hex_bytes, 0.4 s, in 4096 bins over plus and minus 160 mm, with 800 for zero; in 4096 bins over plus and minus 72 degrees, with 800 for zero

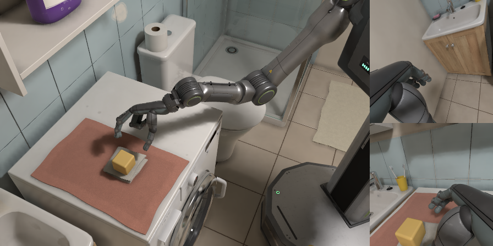R -164 891 719, -37 72 -58, -91 -14 40, 85, tips 18 4 148, 28 107 149, 8 107 149, -12 48 78, -25 47 71. L 236 827 143, 0 100 0, 95 0 33, 114, tips 18 13 147, 25 -124 148, 5 -124 149, -15 -125 145, -33 -123 122. Camera 992, 1 75 67, 100 -1 0

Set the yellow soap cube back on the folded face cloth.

73A8116D688879557540C800800800800800800800800800800800800800800800800800800800800800000800800800800800800800800800800800800800800800
